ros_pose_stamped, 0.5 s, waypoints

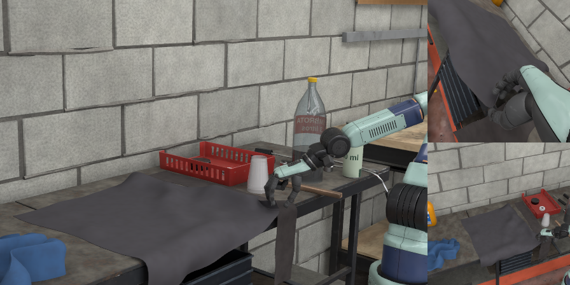R 354 -175 938, 21 -1 -98, 98 -5 21, 25, tips 15 27 124, 24 67 126, 6 67 125, -10 40 66, -21 39 59. Camera 687 1647 1524, -7 -97 -22, -100 7 2
pose: {position: {x: 0.3541, y: -0.1749, z: 0.9380}, orientation: {x: 0.722, y: 0.684, z: 0.072, w: 0.077}}
gripper: {position: 0.0252}
thumb: {thumb_x: 0.0151, thumb_y: 0.0267, thumb_z: 0.1242}
index: {index_x: 0.0236, index_y: 0.0668, index_z: 0.1258}
middle: {middle_x: 0.0061, middle_y: 0.0669, middle_z: 0.1252}
ring: {ring_x: -0.0102, ring_y: 0.0405, ring_z: 0.0658}
little: {little_x: -0.0215, little_y: 0.0392, little_z: 0.0593}

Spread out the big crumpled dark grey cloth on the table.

pose: {position: {x: 0.3541, y: -0.1744, z: 0.9377}, orientation: {x: 0.722, y: 0.683, z: 0.071, w: 0.078}}
gripper: {position: 0.0319}
index: {index_x: 0.0206, index_y: 0.0914, index_z: 0.1267}
middle: {middle_x: 0.0036, middle_y: 0.0565, middle_z: 0.1254}
ring: {ring_x: -0.0103, ring_y: 0.0406, ring_z: 0.0661}
little: {little_x: -0.0212, little_y: 0.0392, little_z: 0.0593}
